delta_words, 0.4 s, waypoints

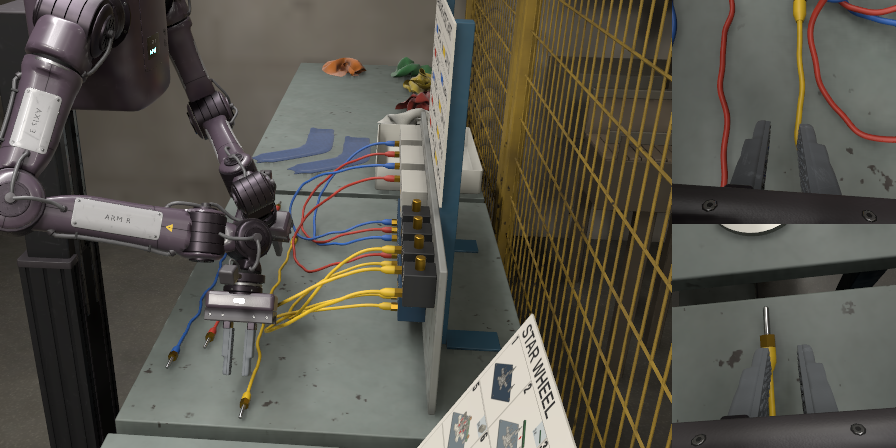R -148 714 1002, -5 84 -54, -100 0 9, 20. L -125 713 1430, 12 84 54, 98 0 -21, 20. Base. Camera 771, 1 42 91, 100 -2 0

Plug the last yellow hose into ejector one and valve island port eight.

R right 15 down 27 near 7 tipaway 0 L right 0 B500500500
